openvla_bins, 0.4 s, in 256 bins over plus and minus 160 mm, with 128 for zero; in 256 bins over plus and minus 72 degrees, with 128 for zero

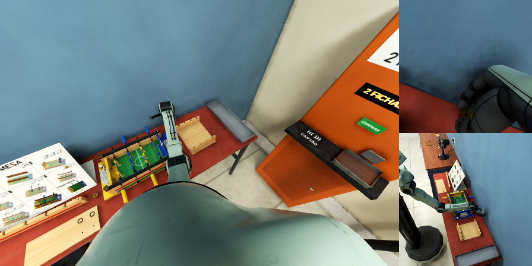R -241 -90 993, 0 60 80, -31 -76 57, 16, tips 19 38 148, 30 71 149, 8 75 150, -13 51 67. Base. Head -23 54. Camera 815, 0 -59 -80

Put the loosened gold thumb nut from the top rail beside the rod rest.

129 149 155 128 128 128 3 129 127 128 128 128 128 128 128 128 128 128 128 128 128 128 128 128
